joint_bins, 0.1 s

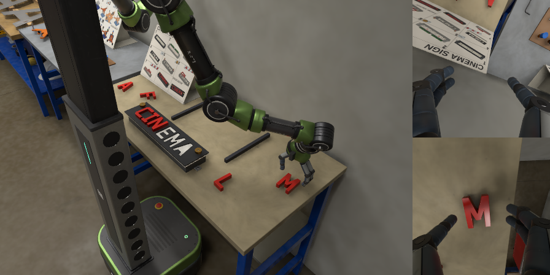R joints 51 19 63 24 -112 38, 390 -538 62, 2 -2 -100, 6 -100 3, 88, tips 0 -53 145, 12 52 146, -12 52 146. L joints 32 32 92 -41 -107 -122, 517 571 354, 0 0 -100, -31 95 0, 96, tips 0 57 146, 12 -56 147, -12 -56 147. Torso joints 826. Base. Camera -412 -993 961, 49 59 -64, 77 -64 0

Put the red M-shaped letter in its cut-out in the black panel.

128 128 124 127 130 127 165 128 133 128 128 124 128 128 124 128 128 128 128 128 128 128 194 128 128 128 128 128 128 128 128 128 128 128 128 128
